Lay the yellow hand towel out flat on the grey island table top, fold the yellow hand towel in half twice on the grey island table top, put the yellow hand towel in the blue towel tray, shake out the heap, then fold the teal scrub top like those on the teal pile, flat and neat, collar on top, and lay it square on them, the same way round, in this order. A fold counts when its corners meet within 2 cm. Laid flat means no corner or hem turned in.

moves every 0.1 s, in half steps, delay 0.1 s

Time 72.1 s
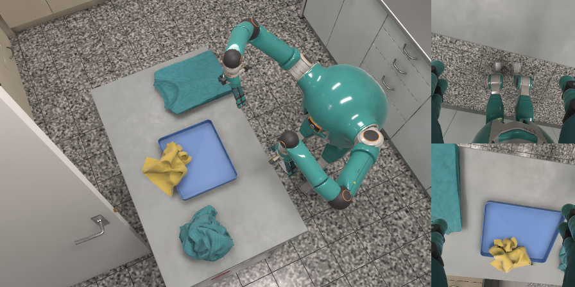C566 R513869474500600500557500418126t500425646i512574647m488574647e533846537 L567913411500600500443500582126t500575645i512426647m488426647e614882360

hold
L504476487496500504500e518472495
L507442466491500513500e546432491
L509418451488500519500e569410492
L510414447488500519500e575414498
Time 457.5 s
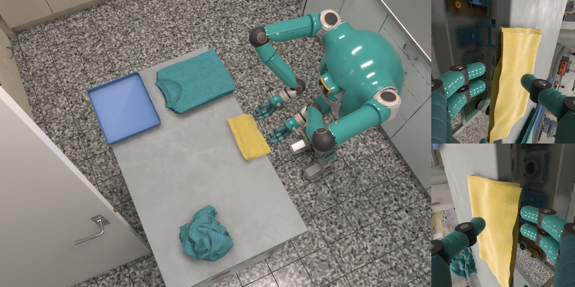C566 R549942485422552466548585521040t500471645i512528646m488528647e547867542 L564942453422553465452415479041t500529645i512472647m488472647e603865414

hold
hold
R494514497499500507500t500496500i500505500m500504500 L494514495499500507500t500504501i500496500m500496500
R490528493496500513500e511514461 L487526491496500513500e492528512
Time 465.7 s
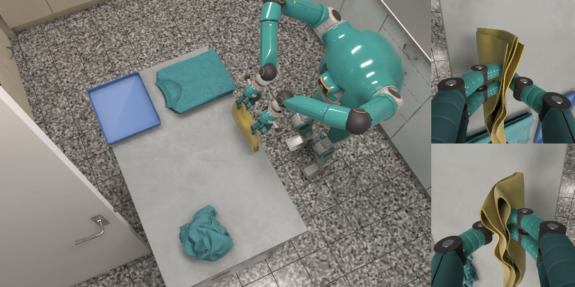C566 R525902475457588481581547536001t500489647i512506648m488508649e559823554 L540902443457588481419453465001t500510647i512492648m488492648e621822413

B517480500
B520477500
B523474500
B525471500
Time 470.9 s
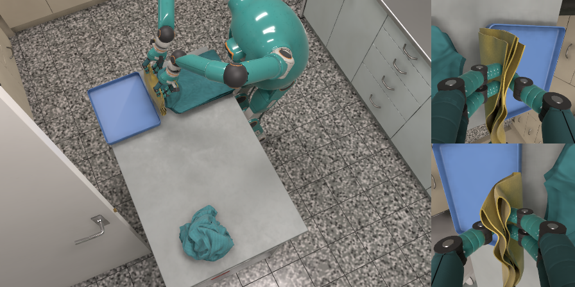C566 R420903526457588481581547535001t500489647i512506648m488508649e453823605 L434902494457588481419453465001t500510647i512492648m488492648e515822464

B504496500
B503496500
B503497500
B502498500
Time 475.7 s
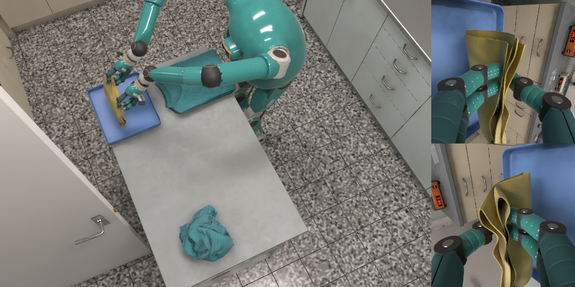C566 R370912515431565469559576527001t500489647i512506648m488508648e443844594 L385911482431565469441424474001t500510647i512492648m488492648e492846478

R470528486495500509500 L470526489496500510500
R497532497e498516490 L496530499
R510532504 L510534504e496508504
R513534506 L514538505
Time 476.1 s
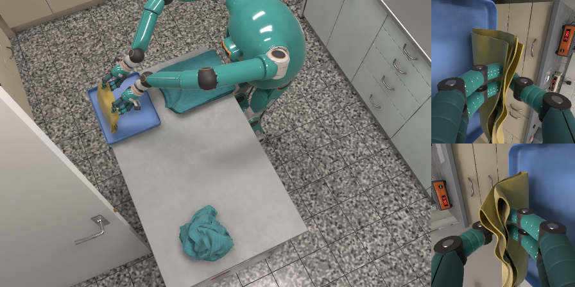C566 R367918513428562468557579525001t500489647i512506648m488508648e442849591 L382918480428562468444421475001t500510647i512492648m488492648e489851480

R525542512501500499500 L525540512500500497500
R539554519504500493500 L541552518502500491500
R546552520502500491500 L546550520505500491500
R546548520502500491500 L545546519505500491500
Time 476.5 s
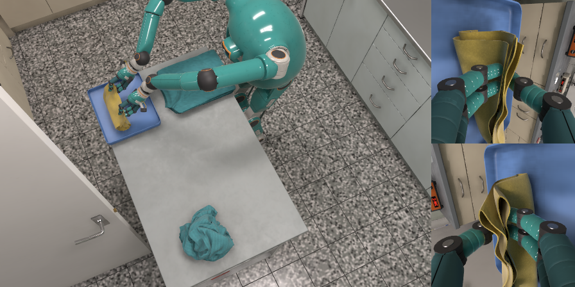C566 R375928516430565469559576526001t500489647i512506648m488508648e441851593 L389928484430565469441424474001t500510647i512492648m488492648e490852478

R541540518505500488500 L539542516505500488500
R532528515506500487500e500492500 L530530514505500486500
R529524513508500485500 L527524511505500486500e500494500
R529526513508500485500 L529524510505500486500
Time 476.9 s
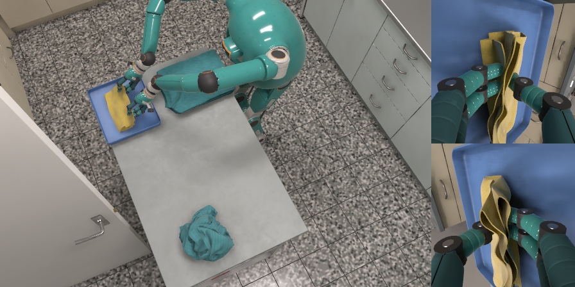C566 R383936520437572472566569529001t500489647i512506648m488508648e440851595 L397936487437572472434431471001t500510647i512492648m488492648e490853476

R529522510506500484500 L529522510506500487500
R526522510505500486500 L529524510508500485500
R516514506 L517516508
R506504503503500497500 L506504503501500496500
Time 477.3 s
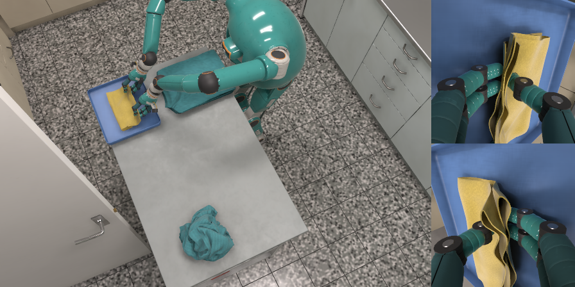C566 R388940522443578474572562532001t500489647i512506648m488508648e440851595 L402940489443578475428438468001t500510647i512492648m488492648e491852475

hold
L500500500
hold
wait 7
R504502504501500496500 L506500503501500496500
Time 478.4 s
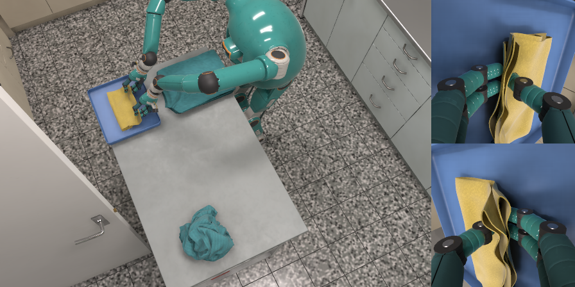C566 R388940522444579475572562532001t500489647i512506648m488508649e440851595 L402940489444579475428439468001t500510647i512492648m488492648e491853475

R512502508504500490500 L513502504502498491500
R513500512505500488500 L516500503504498490500
R512500511505502488500 L516500503505500488500
R510500509505502488500t500511495i500492496m500491495 L513500504505500488500t500489495i500508496m500508496
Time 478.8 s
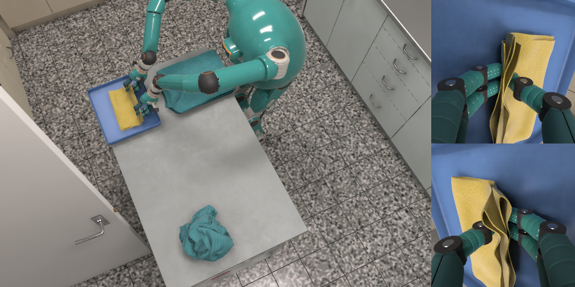C566 R390940524449583477576556533001t500489647i512506648m488508649e440850596 L405940490449583477425444466001t500510647i512492648m488492648e491852475

R507500507505500488500t500506497i500498498m500496497 L510502501505500488500t500495497i500503498m500503498
R506502505506500487500t500494499i500510499m500508498 L508502500506500487500t500507499i500492499m500492499
R504504504508500485500t500500499i500503498m500501498 L507502501506500484500t500501499i500499499m500499499
R507502504509500481500t500491500i500511499m500509499 L510502501507500480500t500509499i500490499m500491499
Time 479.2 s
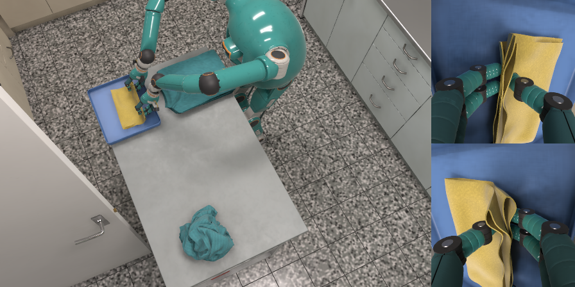C566 R392941525457588481581547535006t500488646i512510647m488511647e440851596 L407941491457588481420452464007t500513646i512489647m488489647e491853474

R510502504510500477500t500497500i500504500m500503500 L512500505510500477500t500503500i500496500m500497500
R510502504511500473500t500492500i500508500m500508500 L510500504511500473500t500507500i500492500m500493500
R510502504513500471500m500505500 L510502507513500471500
R512502505511500473500 L512502505511500473500
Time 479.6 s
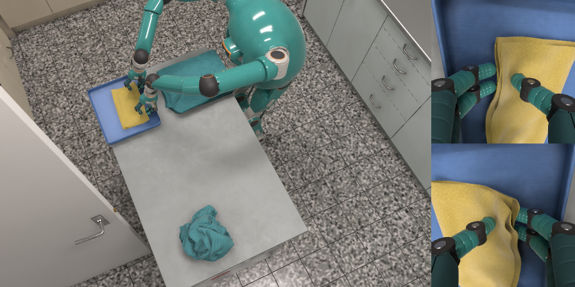C566 R395941526473596488588529538019t500481646i512518646m488517647e439856594 L410941492474596488413471461019t500519646i512482647m488483647e490858475

R513494504510500477500t500497500i500503500m500503500 L512494505510500477500t500503500i500497500m500497500
R507468504t500492500i500509500m500509500 L507468504t500508500i500490500m500491500
R499442501500500500500t500496500i500505500m500504500 L502442504501500499500t500503500i500496500m500496500
R496428499497500506500t500490500i500511500m500511500e508454510 L497430500499500504500t500510500i500490500m500490500
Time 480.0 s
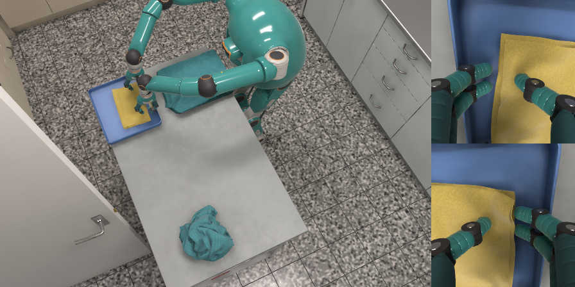C566 R397937527486599494590516540032t500475646i512524646m488524647e440855593 L412937493486599494410485460031t500525646i512476647m488477647e490857476

R497432500499500504500t500497500i500503500m500503500 L493434499497500506500t500503500i500497500m500497500
R494432497499500504500t500490500i500510500m500511500 L493432496497500506500t500511500i500490500m500490500
R494438497497500506500t500486500i500514500m500514500 L497438497497500506500t500515500i500485500m500485500
R496460499 L500458497
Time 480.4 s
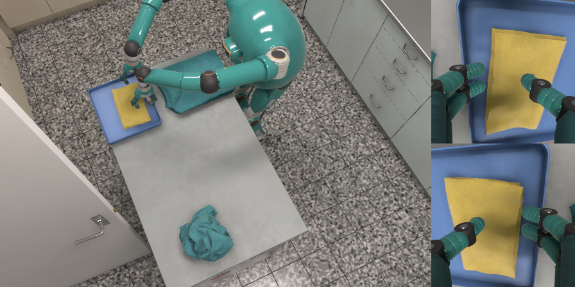C566 R396924527483598493590519540044t500469646i512530646m488530647e441848595 L411924493483598492410481460043t500531646i512470647m488471647e491851476

R499486501
Li500497500
hold
R506496503t500497500i500503500m500503500 L504496501t500502500i500497500m500497500
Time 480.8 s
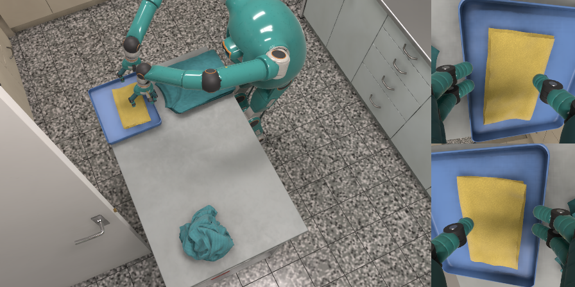C566 R395919527481598492590521539069t500456646i512543646m488542647e442845596 L411919492481598492411479460069t500544646i512457647m488457647e492848475

R529478521501500499500 L536478502500500497500e522464482
R554458541501500496500t500496500i500504500m500504500 L567456504t500504500i500496500m500496500
R566444549501500496500m500503500 L582444502501500496500
R569444549501500496500t500496500i500504500m500504500e517444561 L585448501503500494500t500505500i500496500m500496500
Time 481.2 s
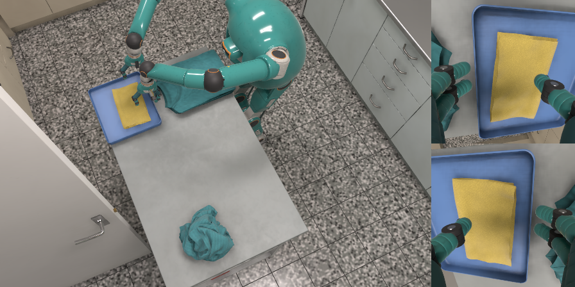C566 R401914531482598492590520539074t500454646i512545647m488545647e442840602 L418914493482598492410480461074t500546646i512455647m488455647e497841471

R567446548503500494500 L584450503503498494500
R567446545503500494500t500496500i500504500m500504500 L584448503503498494500t500504500i500496500m500496500
R566446543503500494500m500504500 L584444503503500494500i500497500
R567446545503500494500t500497500i500503500 L585442501503500494500t500503500i500496500m500496500
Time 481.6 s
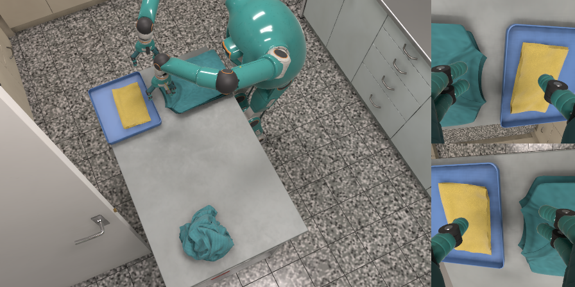C566 R417901543485599493590517540083t500449646i512549647m488549647e448827618 L438901494485599493410484460084t500551646i512451647m488451647e512828460

R566444546503500494500t500496500i500504500m500504500 L588444501503500494500t500503500i500496500m500496500
R565444548503500494500e531466549 L588444501503500494500t500503500
R563444549504500493500t500496500i500504500m500504500 L588446501501500493500t500504500i500496500m500496500
R563446549i500503500 L587446503501500493500e564472480
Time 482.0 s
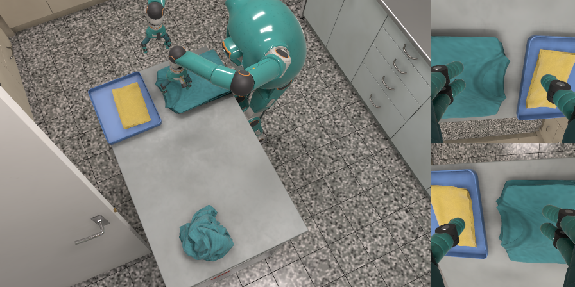C566 R432889553488599495591513540091t500445646i512553647m488553647e454820630 L457889494488599495410487459091t500554646i512447647m488447647e527821454

R566446549503500494500t500496500i500504500m500504500 L584448503504500493500t500504499i500496499m500496499
R562448545503500494500 L577450502503500494500
R538468526 L548470500501500496500i500498500
R513490509 L516490501t500501500m500499500
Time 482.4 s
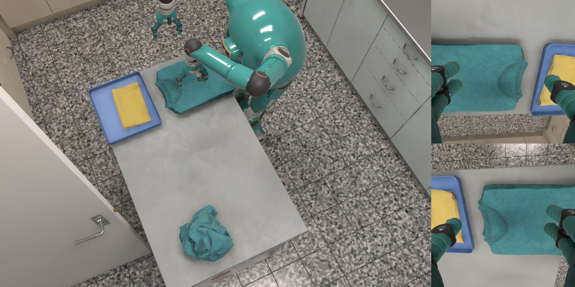C566 R445878563491600496591510540098t500441646i512557647m488557647e460817640 L474878495491600496409490460099t500558645i512443646m488443646e538817450

Ri500501500
hold
hold
hold
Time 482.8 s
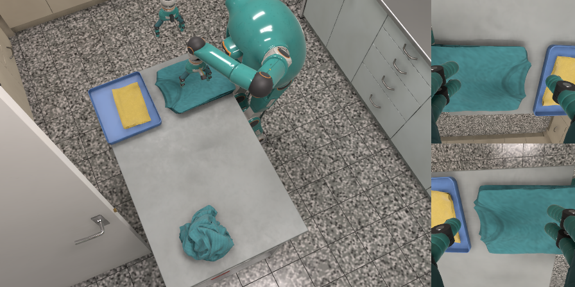C566 R445878564492600496591509540099t500441646i512558647m488557647e459817640 L475878495492600496409491459100t500559645i512442647m488442647e538818450

R501500499
R501500499 L500498500
hold
hold
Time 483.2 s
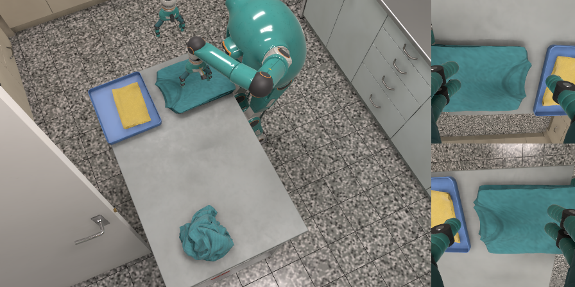C566 R446878563492600496591509540099t500441646i512558647m488557647e459817640 L475878495492600496409491459100t500559645i512442647m488442647e538817450

hold
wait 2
B500502500
B500504500
B500507500
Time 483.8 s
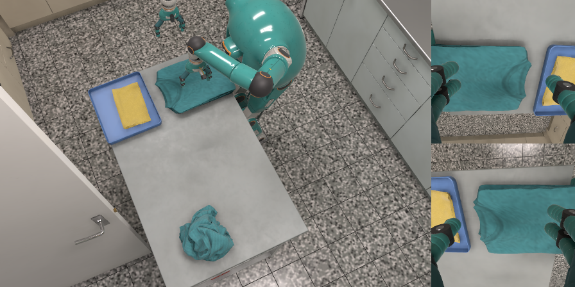C566 R446878563492600496591509540099t500441646i512558647m488557647e460817639 L475878495492600496409491459100t500559645i512442647m488442647e538817449

B500509500
B500511500
B500513500
B499515500
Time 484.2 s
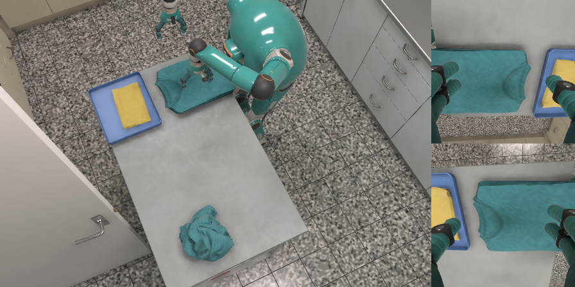C566 R448877559492600496591509540099t500441646i512558647m488557647e462817635 L477878491492600496409491459100t500559645i512442647m488442647e540817445

B499517500
B499520500
B500522501
B500523501
